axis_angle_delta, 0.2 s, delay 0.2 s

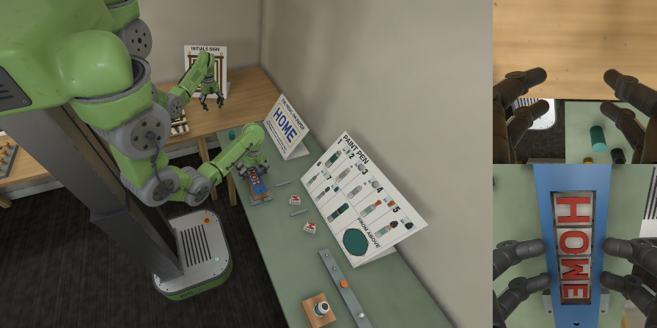R 409 2 48, 1 0 -100, -100 1 -1, 48, tips 18 -32 133, 18 31 132, -18 31 132, -18 -32 132. L 349 467 116, 0 0 -100, 100 -1 0, 54, tips 18 35 147, 18 -35 147, -18 -35 146, -18 36 147. Base. Camera 177 -598 920, 20 59 -78, 94 -34 -1

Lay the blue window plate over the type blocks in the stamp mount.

right position: 0.0 0.0 -0.3; gripper: 3.3; thumb: 0.0 1.0 -0.4; index: 0.0 -1.4 -0.5; middle: 0.0 -1.4 -0.5; ring: 0.0 1.5 -0.6
left position: 0.0 0.0 0.0; gripper: 5.4; thumb: 0.0 -0.1 0.0; index: 0.0 0.0 0.0; middle: 0.0 0.0 0.0; ring: 0.0 0.0 0.0
base: 0.0 0.0 0.0
